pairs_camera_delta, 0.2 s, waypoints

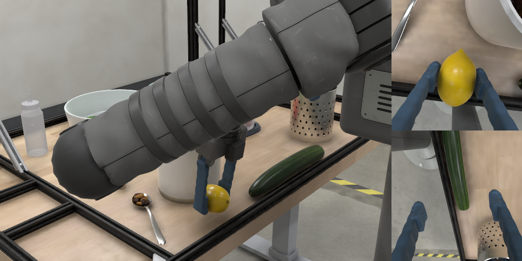R 230 -88 1148, 14 95 26, -72 -9 69, 99. L 33 138 982, -11 87 48, 69 -28 67, 51. Camera 549, -1 -93 -38

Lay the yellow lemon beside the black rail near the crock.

R: rotation rx=+0.1 ry=+0.0 rz=-0.1 | L: position x=+2 y=+14 z=+7 rotation rx=+0.1 ry=+0.0 rz=-0.1 grip=-5
